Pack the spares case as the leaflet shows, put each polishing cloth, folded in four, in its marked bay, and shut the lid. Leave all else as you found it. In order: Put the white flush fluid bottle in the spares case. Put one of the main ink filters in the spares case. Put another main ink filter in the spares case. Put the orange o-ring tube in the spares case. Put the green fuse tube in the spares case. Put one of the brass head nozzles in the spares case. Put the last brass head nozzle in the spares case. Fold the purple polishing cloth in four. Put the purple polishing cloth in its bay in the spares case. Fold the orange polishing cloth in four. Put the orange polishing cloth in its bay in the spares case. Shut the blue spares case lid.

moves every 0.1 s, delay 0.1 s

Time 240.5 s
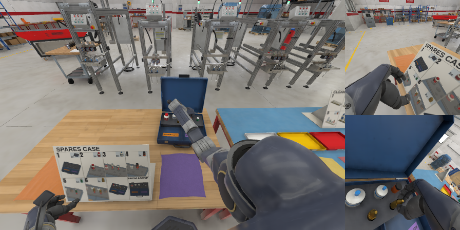C542 R530654412512599506575488565009t515534624i523560625m506557625r489543556l478542551e537615319 L409624273502582557600500496039t515480624i524426626m506426625r490460566l478461559e468632191 E468542

R500499498500500499500
hold
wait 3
R499498499
R499498498
hold
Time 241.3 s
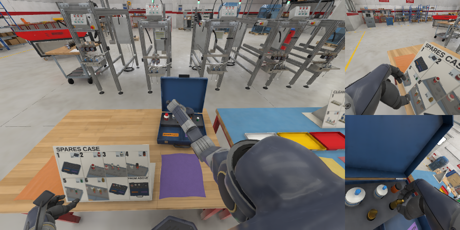C542 R530654411514599505574486565009t515534624i523560625m506557625r489543556l478542551e537614320 L409624273502582557600500496039t515480624i524426626m506426625r490460566l478461559e468632191 E468542

hold
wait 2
R501500499
hold
R500501499
R500502499
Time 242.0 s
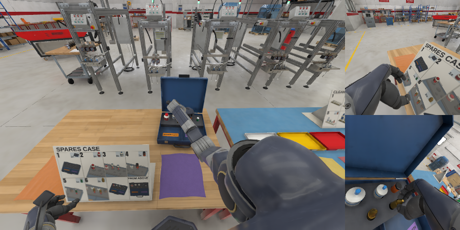C542 R530655411514599505574486565009t515534624i523560625m506557625r489543556l478542551e537615320 L409624273502582557600500496039t515480624i524426626m506426625r490460566l478461559e468632191 E468542

R500502499t501511497m500498499
R500502499
R500503499
R500503499
R500503498
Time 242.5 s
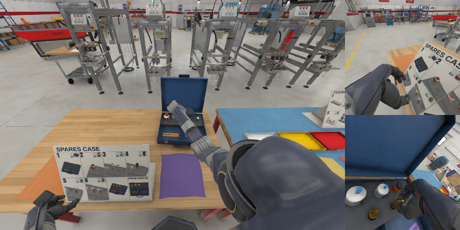C542 R530657412514599505574486565009t515534624i523560625m506557625r489543556l478542551e537615320 L409624273502582557600500496039t515480624i524426626m506426625r490460566l478461559e468632191 E468542

R500503499
R500504499
R500503499
R500503498
R500503498
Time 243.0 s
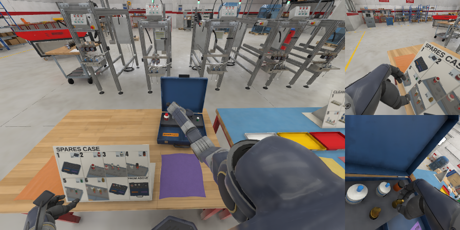C542 R530659412514599505574486565009t515534624i523560625m506557625r489543556l478542551e536615319 L409624273502582557600500496039t515480624i524426626m506426625r490460566l478461559e468632191 E468542

R500504498
R500502499
R500500499
hold
hold
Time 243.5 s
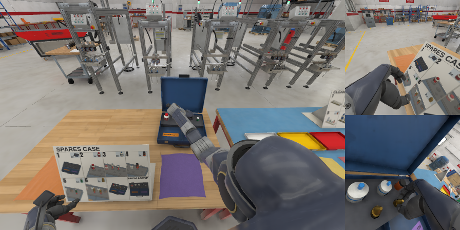C542 R530661411514599505574486565009t515534624i523560625m506557625r489543556l478542551e536615319 L409624273502582557600500496039t515480624i524426626m506426625r490460566l478461559e468632191 E468542

R500499499
R500500499
hold
hold
R500499498
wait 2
Rt500505499i500496499m500499500
Rt500499500i500499500m500499500
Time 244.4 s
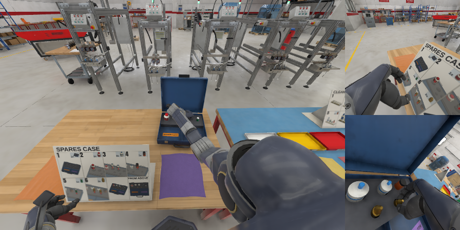C542 R530662411514599505574486565009t515534624i523560625m506557625r489543556l478542551e536615319 L409624273502582557600500496039t515480624i524426626m506426625r490460566l478461559e468632191 E468542

Rt500499500i500502500m500502500
Rt500498500i499503500m500503500
Rt500498500i500503500m500504500
Ri500502500m500502500
hold
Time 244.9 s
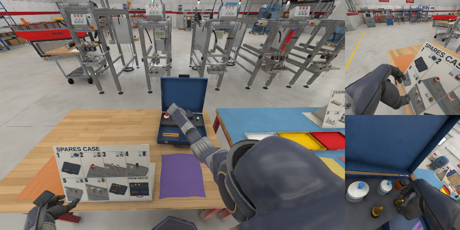C542 R530662411514599505574486565015t514532624i523563625m506560625r489543556l478542551e536615319 L409624273502582557600500496039t515480624i524426626m506426625r490460566l478461559e468632191 E468542

hold
Rt500496500i500504500m500505500r500498502l500499501
Rm500506500r500498506l501498505
Rr500500505l501499503
Rr500500503l501499505
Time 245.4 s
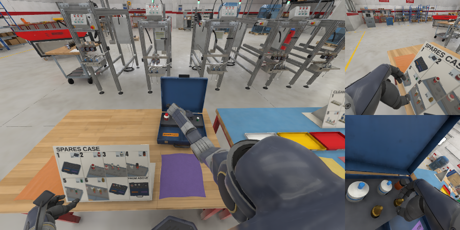C542 R530661411514599505574486565023t514528624i524567625m506565625r490541558l478541553e536615319 L409624273502582557600500496039t515480624i524426626m506426625r490460566l478461559e468632191 E468542

R501496499t501499500r500500502l500500503
R501491499r500500502l500500502
R501484499r500500502l500500502e504497503
R502478498r500500502e505497504
R503472493r500500502
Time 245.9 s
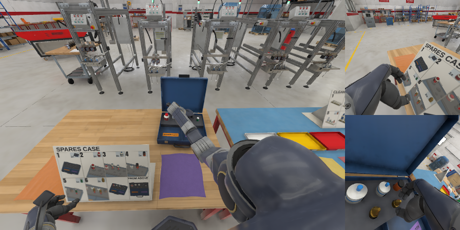C542 R530658411514599505574486565026t515527624i524568625m506567625r490541563l478540558e537615319 L409624273502582557600500496039t515480624i524426626m506426625r490460566l478461559e468632191 E468542

R504469486r500500502l501499501
R507471477
R509475469r500499501
R509484472
R505493486
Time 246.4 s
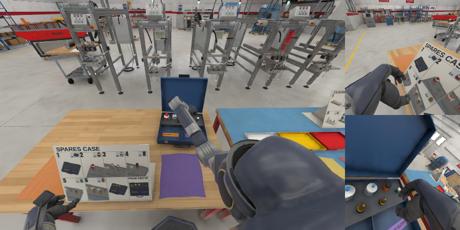C542 R533643402514599506574486565026t515526624i524568625m506567625r490541566l479539560e542619315 L409624273502582557600500496039t515480624i524426626m506426625r490460566l478461559e468632191 E468542

hold
hold
hold
R500499498
R500498497500499500500t500495500i500504500m500505500 L501499498500501501500t500503500i499497500m500497500
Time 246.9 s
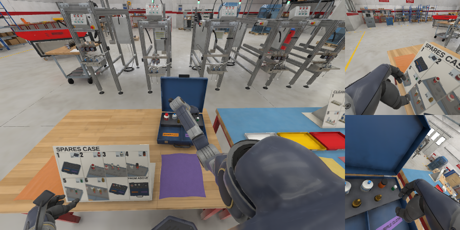C542 R534641399514599505574486565026t515526624i524568625m506567625r490540566l479539559e543621313 L409624273502582557600500496039t515480624i524426626m506426625r490460566l478461559e468632191 E468542

R500498494499495501500t500490500i500509500m500510500 L506500501498505504500
R500498490499491501500 L512501503496509506500
R499497487499489501500t500495500 L515501504495511507500
R498497487499488502500m500501500 L515501504495511508500
R499497488499489502500 L515501504495511508500
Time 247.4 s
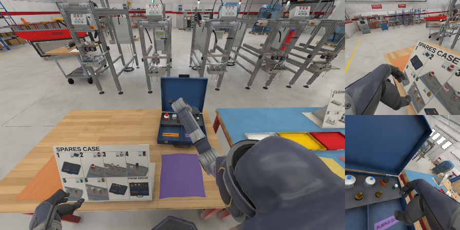C542 R534641395512599505566488574044t515517624i524576625m506577625r490540566l479539559e545624309 L414624275502585553598507484044t515483624i523423626m506424625r490460566l478461559e468631188 E468542

R499497488498489501500 L515501504494512508500
R498497488498489501500 L516502503494512508500
R498497488499489502500 L516502503495511508500
R499498488499488502500 L517502503495511508500
R499498488499488501500e507505489 L518501502495512508500
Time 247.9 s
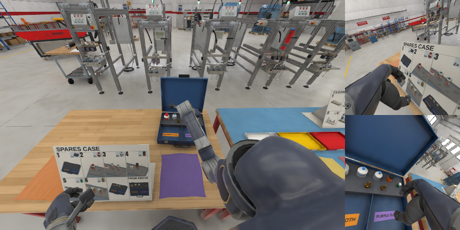C542 R533639389508600505549492587045t515517624i524577625m506577625r490540566l479539559e547628302 L422626277499590543590519462044t515483624i523423626m506424625r490460566l478461559e467630183 E468542

R498498488499489501500 L517502502495512508500
R497498488498489502500 L517502503495511508500
R497498488498489502500 L518502503495511508500
R497499488498489502500 L518502502495511508500
R497499488499489501500 L518503501495511508500
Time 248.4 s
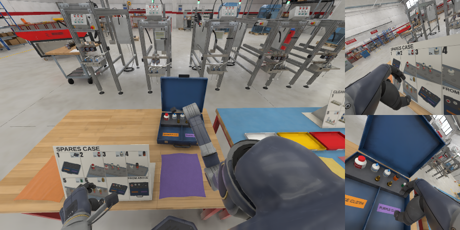C542 R531639383505600503529495596045t515517624i524577625m506577625r490540566l479539559e550630296 L431627279493594535576528441044t515483624i523423626m506424625r490460566l478461559e463629180 E468542

R496499488499488501500 L518503501495512508500
R497499488499488502500 L518503501495512508500
R497500488498489502500 L519503501495511507500
R497500488498489501500 L520503501495512505500
R497500488499489501500 L519504501496514503500
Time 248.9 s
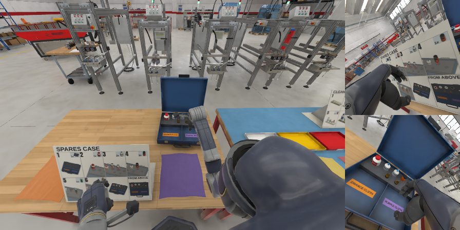C542 R529639377501600501507499600045t515517624i524577625m506577625r490540566l479539559e550632291 L441628280485595527556531423044t515483624i523423626m506424625r490460566l478461559e459629179 E468542

R497499488499488501500 L519504500497515501500
R497498487500488500500 L519503499497515500500
R497500487500488500500 L520503497497516500500
R497501487500488500500 L522504497497516499500
R496501487500488500500 L523504498497515499500
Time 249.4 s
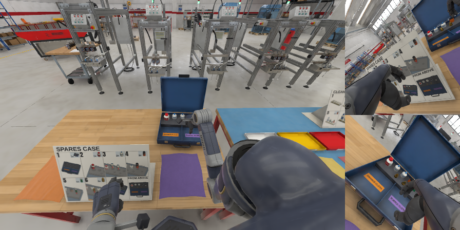C542 R528639371501600500485500599045t515517624i524577625m506577625r490540566l479539559e550634286 L452631280489596524531526409044t515483624i523423626m506424625r490460566l478461559e457629177 E468542

R496501488500488501500 L523504499497515500500
R496501488500488501500 L523505499496515500500
R496502487500488500500 L524505499496515499500
R495502486500488500500 L523505499497516499500
R494502487500488500500 L522506498497516500500
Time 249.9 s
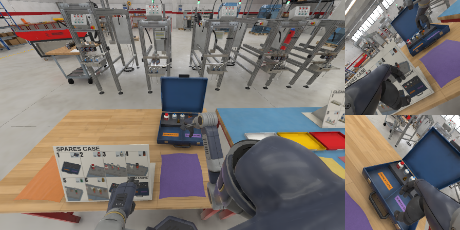C542 R525640364500600501462499593045t515517624i524577625m506577625r490540566l479539559e549635281 L466634280497598520503520402044t515483624i523423626m506424625r490460566l478461559e454630180 E468542

R494502488500488500500 L522506498497515500500
R494503488499487500500 L523506498497515499500
R494503488499487500500 L522505499497515499500
R494503488500488500500 L521506499497515500500
R494504488500488500500 L521506499497516500500
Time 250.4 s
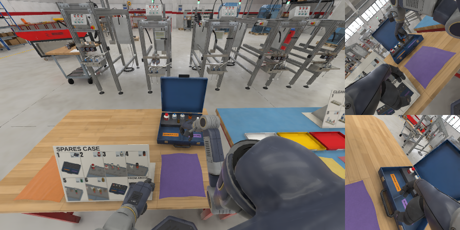C542 R522642358500600500441500581045t515517624i524577625m506577625r490540566l479539559e548636278 L478637279502599514474514404044t515483624i523423626m506424625r490460566l478461559e452633186 E468542

R495504488500488500500 L520506499497516499500
R494504489500488500500 L519506499497515500500
R493503489500488500500 L520507500498514500500
R494503489500488500500 L521507502499514500500
R495504490500488501500 L521507503499514500500
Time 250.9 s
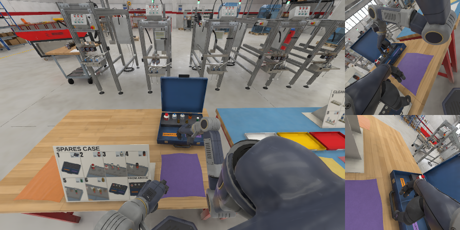C542 R519644352500600500424500565045t515517624i524577625m506577625r490540566l479539559e547636275 L490641279505600507448509415044t515483624i523423626m506424625r490460566l478461559e450635195 E468542

R495505490500489501500 L521508504499514501500
R496506489500489500500 L521510506499514501500
R495507489500489500500 L521510507500514500500
R495508490500490501500 L520510507500513500500
R495508490500490501500 L518510508500513500500
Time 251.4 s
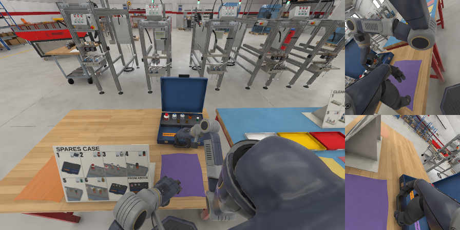C542 R516647347500600501412499547045t515517624i524577625m506577625r490540566l479539559e546636273 L501646283505600504427506432044t515483624i523423626m506424625r490460566l478461559e448637207 E468542

R495507491500489500500 L517510509499514501500
R495507492500489500500 L515510509499514501500
R496507493500489500500 L512510508500514500500
R497507494500489500500 L509509507500513500500
R498508495500489501500 L507509506500512500500
